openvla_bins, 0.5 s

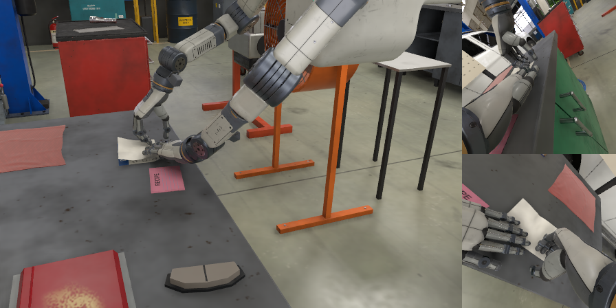R -210 -47 1205, 20 86 47, -93 31 -18, 34, tips 15 22 124, 21 70 125, 4 71 125, -12 73 122, -28 74 109. L -146 53 1136, -21 75 63, 62 60 -51, 30, tips 56 -104 74, 27 -143 97, 4 -153 102, -17 -144 98, -40 -123 85. Camera 1359, 0 -91 -42

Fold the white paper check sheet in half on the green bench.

128 128 128 128 128 128 95 128 128 128 129 129 128 129 128 128 128 128 128 128 128 128 129 113 117 129 129 129 74 128 128 128 128 128 128 129 125 125 128 128 127 128 128 128
